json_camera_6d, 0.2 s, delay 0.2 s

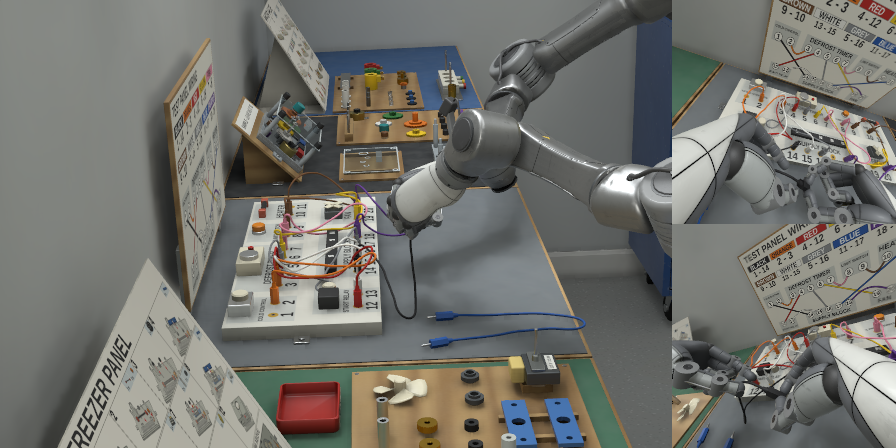R 133 4 1825, -4 79 -62, -100 3 9, 0, tips 18 41 123, 19 62 124, 7 48 68, -11 47 61. L 126 -15 1766, 10 32 94, 87 -49 8, 11, tips 15 -31 134, 17 -70 135, 7 -47 80, -11 -43 71. Base. Camera 734, -5 -94 -34
{"right": {"position": [0.133, 0.004, 1.825], "rotation": [-0.091, -0.616, -0.783, -0.995, 0.028, 0.093], "gripper": 0.000, "thumb": [0.018, 0.041, 0.123], "index": [0.019, 0.062, 0.124], "middle": [0.007, 0.048, 0.068], "ring": [-0.011, 0.047, 0.061]}, "left": {"position": [0.126, -0.015, 1.766], "rotation": [-0.492, -0.809, 0.323, 0.865, -0.495, 0.078], "gripper": 0.011, "thumb": [0.015, -0.031, 0.134], "index": [0.017, -0.070, 0.135], "middle": [0.007, -0.047, 0.080], "ring": [-0.011, -0.043, 0.071]}, "base": [0.000, 0.000, 0.000]}

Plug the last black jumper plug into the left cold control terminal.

{"right": {"position": [0.133, 0.004, 1.826], "rotation": [-0.090, -0.615, -0.783, -0.995, 0.028, 0.093], "gripper": 0.000, "thumb": [0.020, 0.063, 0.111], "index": [0.023, 0.043, 0.113], "middle": [0.007, 0.048, 0.068], "ring": [-0.011, 0.047, 0.061]}, "left": {"position": [0.126, -0.012, 1.776], "rotation": [-0.492, -0.803, 0.337, 0.862, -0.504, 0.055], "gripper": 0.011, "thumb": [0.015, -0.032, 0.134], "index": [0.017, -0.069, 0.135], "middle": [0.007, -0.047, 0.079], "ring": [-0.011, -0.043, 0.071]}, "base": [0.000, 0.000, 0.000]}
